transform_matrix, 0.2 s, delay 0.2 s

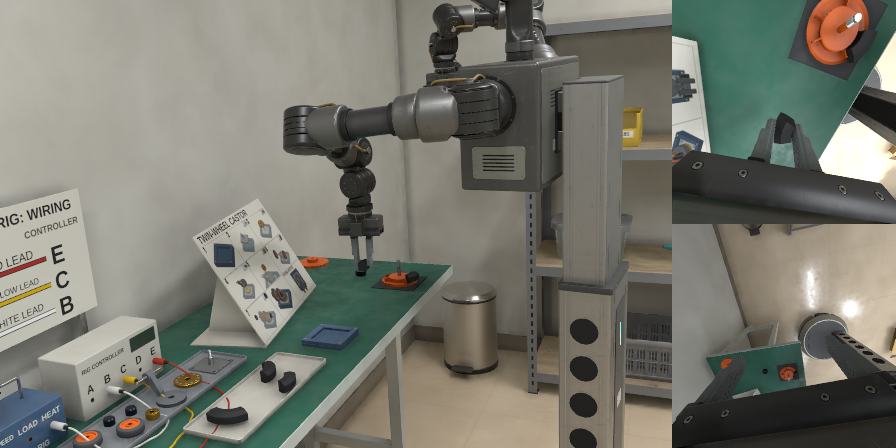R 424 -447 444, 0 0 -100, -99 -16 0, 110. L 445 97 110, 0 0 -100, -98 -21 0, 24. Base. Camera -437 1592 631, 52 -82 -23, -85 -52 -8
right matrix: 0.163 -0.987 -0.001 0.424 -0.987 -0.163 0.001 -0.447 -0.001 0.001 -1.000 0.444; gripper: 0.110
left matrix: 0.213 -0.977 -0.004 0.445 -0.977 -0.213 0.002 0.097 -0.003 0.003 -1.000 0.110; gripper: 0.024
base: 0.000 0.000 0.000

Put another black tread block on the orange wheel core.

right matrix: 0.163 -0.987 -0.001 0.424 -0.987 -0.163 0.002 -0.447 -0.002 0.000 -1.000 0.444
left matrix: 0.358 -0.934 -0.002 0.457 -0.934 -0.358 -0.001 -0.011 0.000 0.003 -1.000 0.104; gripper: 0.000
